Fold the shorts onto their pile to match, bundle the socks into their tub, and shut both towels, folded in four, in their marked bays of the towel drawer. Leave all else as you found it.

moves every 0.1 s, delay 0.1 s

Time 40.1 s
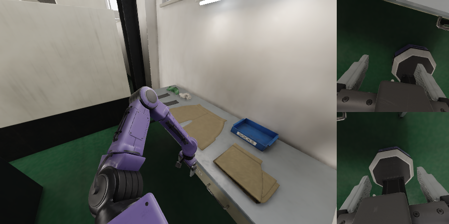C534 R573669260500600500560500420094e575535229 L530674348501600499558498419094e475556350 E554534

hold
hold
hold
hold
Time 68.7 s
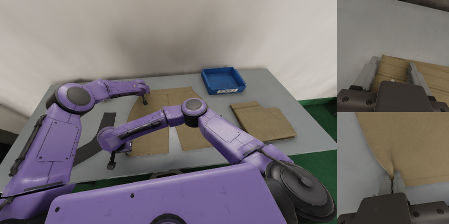C557 R445660287500600500599500514007e527591308 L456657397494579561599500511060e432566300 E491557

hold
L501502500500500500491
L503502500500500500483
L504502500
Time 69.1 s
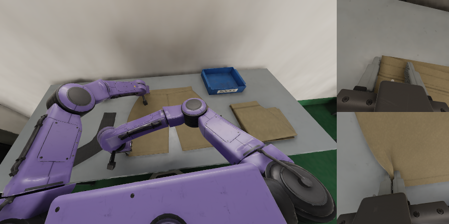C557 R445660287500600500599500514007e527591308 L457657397494578562599499511043e432566301 E491557

L505502500499500500490
L506502501
L505502501499500500490
L506501501500500500490
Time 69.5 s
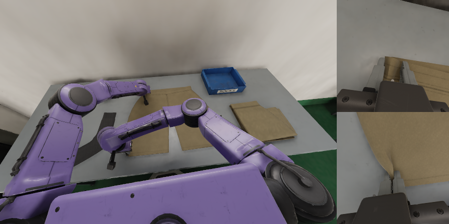C557 R445660287500600500599500514007e527591308 L458657397494579561599499511023e433567301 E491557

L506502500500501500490
L506502501500501500490e502504501
L506502501500500500495e500505500
L506502501e502504500
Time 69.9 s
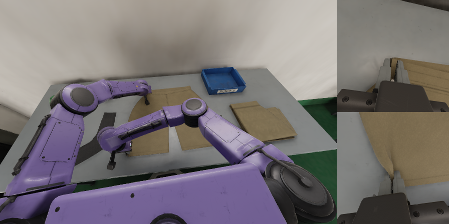C557 R445660287500600500599500514007e527591308 L460657397494579561599499510009e434567301 E491557

L506502501500500500495
L506502501500500500495
L505502501
L504502501
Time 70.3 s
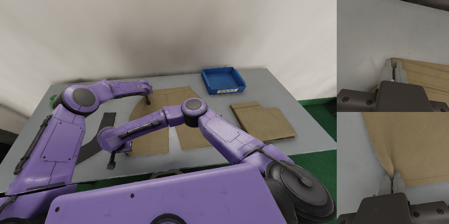C557 R445660287500600500599500514007e527591308 L462657397494578562599500510008e435568301 E491557

hold
hold
hold
hold
R508492503 L504490501
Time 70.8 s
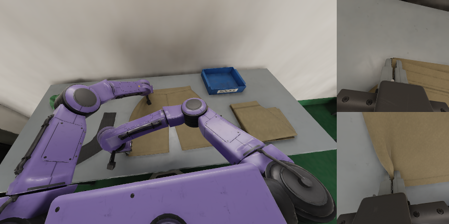C557 R445660287500600500599500514007e527591308 L462657397494578562599500511008e436568301 E491557

R515482505e516490511 L508478501501500500500
R521472506e519484514 L510469502502500501500
R522467505e521483514 L512467501503500501500
R523465504 L512470501
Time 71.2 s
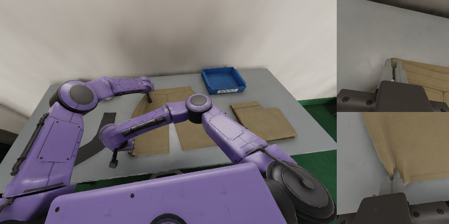C557 R451653288500600500599500514005e532587312 L465649397493577563599500510008e436562300 E491557

R522465504 L512474501502500500500
R523465505499500499490e522477512 L512478502
R523465505e521479510 L512481502502500500500
R524466504e522480509 L513483502
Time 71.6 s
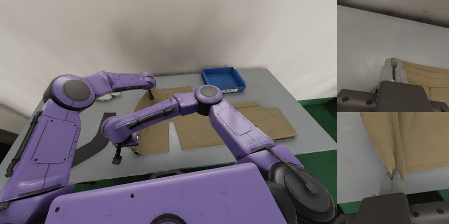C557 R458642290500600500599500514004e540580316 L469641398493576564599500510008e438557299 E491557

R524467504500500500500e522477508 L514484501502500500500
R524468503e522477507 L514485501
R525468504e524478506 L513486501e503497499
R525468504e526479505 L514487502502501500500
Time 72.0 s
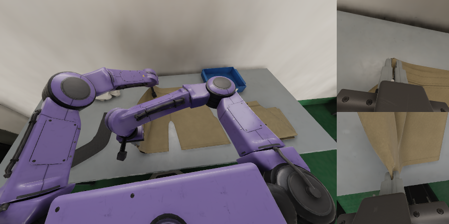C557 R466631291499600500599501514004e547573319 L474635398493575566599500510008e440555299 E491557

R526468504498500500500e528480504 L514488502
R526468503497500501500e529484503 L515488502502502500500
R526466502495500501500e531484502 L515488502502502500500
R526465501495500502500e530485500 L515489502502503500500
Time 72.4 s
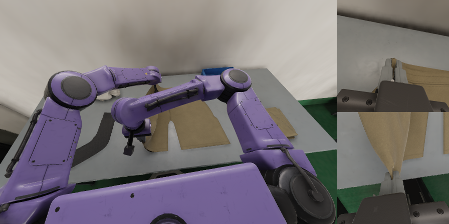C557 R475620293498600497599502514004e557567320 L478632399494574567600500509008e441555299 E491557

R526464500494500502500e532485499 L515490502502503500500
R526465500494500502500e533486498 L516490502502503500500
R526468500494500502500e532489497 L516490502502503500500
R527472501494499502500 L517491502503504500500
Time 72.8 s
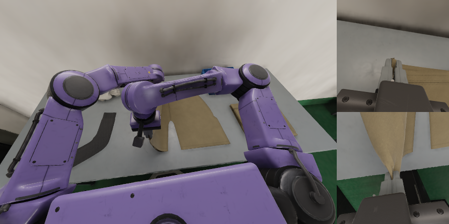C557 R483609293495599491599506513004e568563320 L483629399496572569600500505008e443554299 E491557

R529476501494499502500 L516493502
R531482502494499503500 L516495501502504500500
R533487503494500504500e541507491 L516496501502504500500
R535491503494500505500e545511488 L516496502502504500500
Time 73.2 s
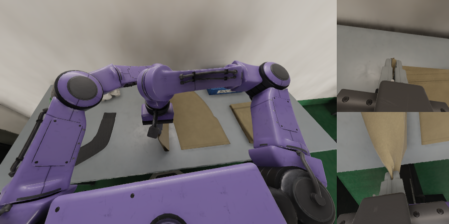C557 R493602294492598485599510514004e580562318 L489627400499571571600500501008e446554299 E491557

R537492504494499505500e548513485 L517496502502504500500
R539494505494499506500e547514481 L517497502502504500500
R539494505494499506500e547515478 L517497501502504500500
R540496505494499506500 L516497502502504500500
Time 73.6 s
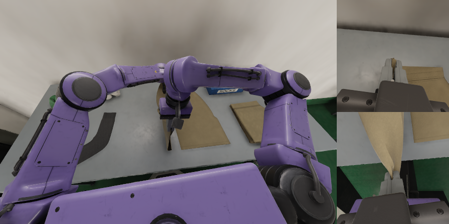C557 R505600295485596478597518514004e596567312 L494626401502569572600500497008e448555298 E491557

R540497505494499506500 L516498502501505500500
R539498505494499506500 L515499502501505500500
R538499504494499507500 L514499502501505499500
R537501504494499508500e540511462 L514499502501504499500
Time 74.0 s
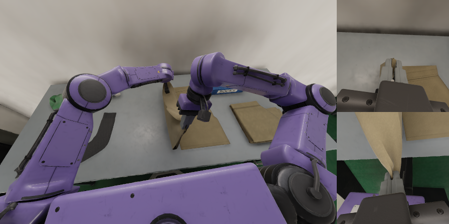C557 R518599297478593472596526513004e612570301 L499625401506569573600500491008e450557299 E491557

R536503504495498509500e537510457 L514500502501504499500
R536507504495498509500e534509455 L515500502501504500500
R536510504495498509500 L515501502501504500500
R536514503495499509500 L514501502501504500500
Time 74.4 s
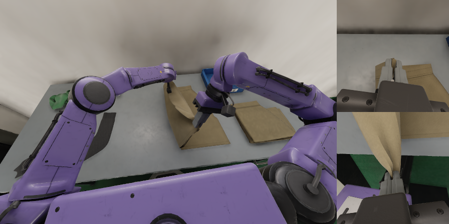C557 R530600299469589466592537513004e624573287 L504625402510568573599500487008e452559299 E491557

R536516502496499509500 L513502502501504500500
R535519502496499509500 L513503502501504500500
R533519501496499509500 L512503502501504500500
R524514500497499507500 L508502502501503500500
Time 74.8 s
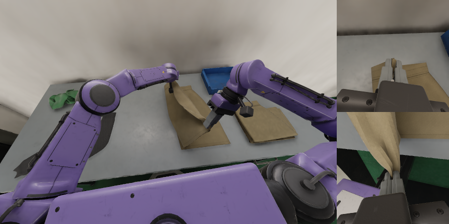C557 R542605300460583462587547512004e632572271 L509625403513567573598500482008e455562299 E491557

hold
hold
hold
R500500500
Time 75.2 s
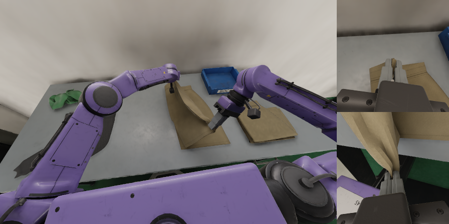C557 R545607300458581460586550512004e633571266 L510626403514567573598500481008e455562299 E491557

hold
hold
R500500499
hold
hold
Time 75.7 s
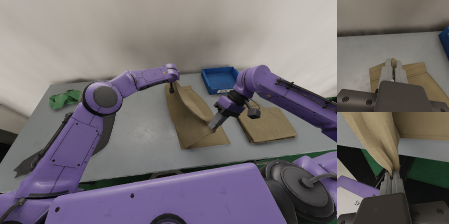C557 R545607300458582460586550512004e633571266 L510626403514567573598500481008e455562299 E491557

hold
B500500499
B500500498
R499500500 L498500500 B500500497
R499500500499499500500 L497500500 B500500496
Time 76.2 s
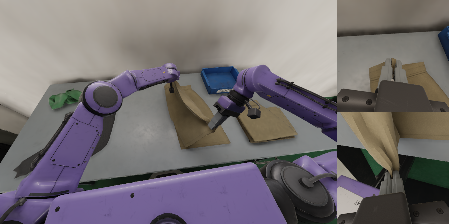C557 R545607300458582460586550512004e633571266 L510626403514567573598500481008e455562299 E491557

R498500501 L496499500 B500500495
R497499501 L495499501500499500500 B500500494
R497499501500499500500 L493500501 B500500493
R497499501 L491500500 B500500492
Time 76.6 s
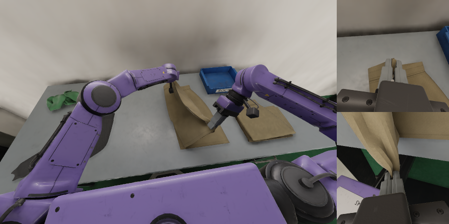C557 R545607300458581459586550512004e633572268 L508626403514567573598500482008e455562299 E491557

R496500501500498500500 L489500500501498500500 B500500491
R495500502 L488499500 B500500490
R494500502500497500500 L487499501500498500500 B500500489
R493499503 L485500500500498500500 B500500488
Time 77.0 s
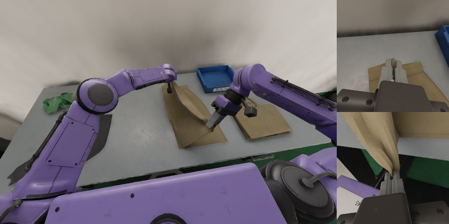C557 R543608301459581459585550514004e632572271 L504626403512567574599500483008e453559299 E491557

R492499503500497500500 L483500500500497500500 B500500488
R492499503499497500500 L481500500500497500500e488494501 B500500487
R491500504499497500500 L480499500500497500500 B500500486
R491500504500497500500 L479500500500497500500 B500500484
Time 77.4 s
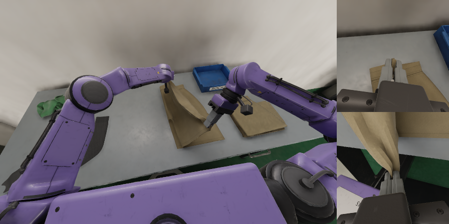C557 R541608302461581457585550517004e630574275 L499626403510567574599500487008e449558299 E491557

R490500504500497500500 L478500499500496500500 B500500484
R490500504500497500500e492508515 L477500499500496500500 B500500483
R489499504500496500500 L474500499500496500500 B500500482
R488500504500496501500 L473500498500496500500 B500500481
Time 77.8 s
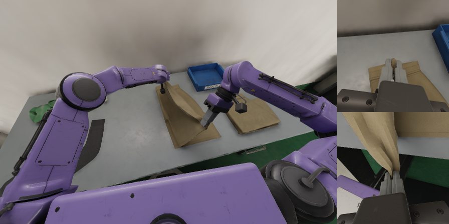C557 R537608303463582456584550521004e628576280 L491626402507567574600500491008e445555299 E491557

R487499505500496501500 L472500498500496500500 B500500481
R486500505500495500500 L470499497500495500500e484491498 B500500480
R485500505500495500500 L469499497500495500500 B500500479
R485500504500495500500 L468500496500495500500 B500500478
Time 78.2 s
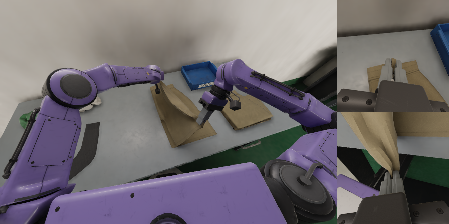C557 R533608305465582454583550525004e624578287 L482626401503567574600500496008e440552298 E491557

R484499505500495500500 L467500496500495500500 B500500478
R484499504500495500500 L466500495500494500500 B500500478
R484499504499495500500 L465499494500494500500 B500500477
R483500504499494500500 L464500493500494500500 B500500477
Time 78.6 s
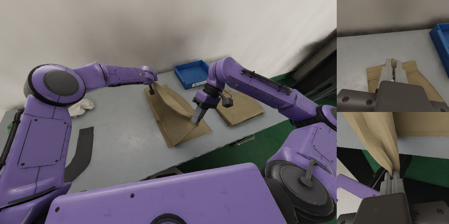C557 R528608306468582452581550530004e619579293 L471626400499567574600500502008e436548297 E491557

R483500504500494500500 L463500493500494501500e481491494 B500500476
R482500504500494500500 L463500492500494501500 B500500476
R482499504500494500500 L462500491500494500500 B500500475
R481499503500494500500 L462499490501494500500 B500500475
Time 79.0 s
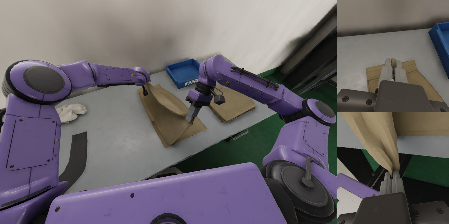C557 R522608308471582450579550536004e613580300 L459627397493567574600500509008e430545294 E491557

R481499503500494501500 L461499490500494500500 B500500475
R480500503500494501500e479505517 L461500489500494500500 B500500474
R480500503500494500500e478504517 L461500488500493500500 B500500474
R480500502500494500500e478504516 L461500487500493501500 B500500474
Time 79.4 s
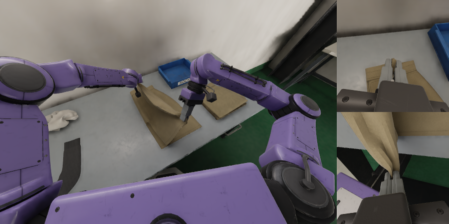C557 R516608309475582448576550541004e606581305 L446626393489567573599500516008e423542292 E491557

R480499502500494500500e476502516 L460499486500493501500 B500500474
R479499501499493500500 L459499485500493500500 B500500474
R479499501499493500500 L460500484500493500500 B500500474
R479500501500493500500 L460500484500493500500 B500500474
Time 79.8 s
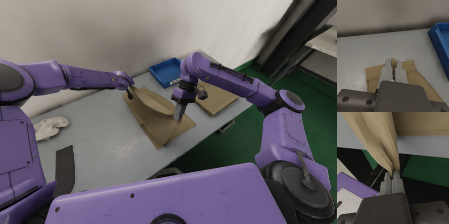C557 R509608309479581446573550547004e598581311 L433626388483567572597500523008e417539288 E491557

R479500501500494500500 L461500483500493500500 B500500474
R480500500500494500500 L461499482500493500500 B500500474
R480499499500494501500 L462500481500493501500 B500500474
R479499499500493501500e475501510 L462500481500493501500 B500500474
